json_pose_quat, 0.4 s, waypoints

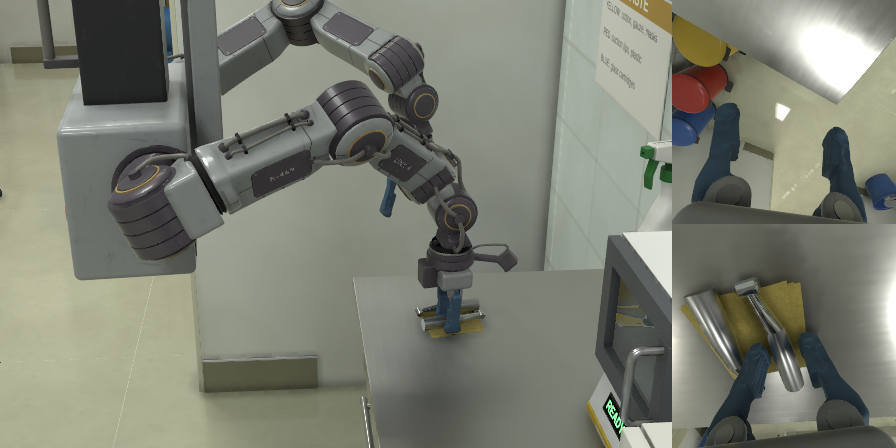R 444 -42 20, 0 -1 -100, 10 -99 1, 26. L 422 147 124, 0 0 -100, -98 -19 0, 72. Base. Camera 121 -1342 773, 11 91 -41, 99 -12 -1
{"right": {"position": [0.444, -0.042, 0.020], "rotation": [0.003, 0.999, 0.053, 0.000], "gripper": 0.026}, "left": {"position": [0.422, 0.147, 0.124], "rotation": [0.001, -0.770, 0.638, -0.001], "gripper": 0.072}, "base": [0.000, 0.000, 0.000]}

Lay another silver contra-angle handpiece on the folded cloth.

{"right": {"position": [0.444, -0.042, 0.034], "rotation": [0.003, 0.999, 0.052, 0.001]}, "left": {"position": [0.422, 0.147, 0.125]}}
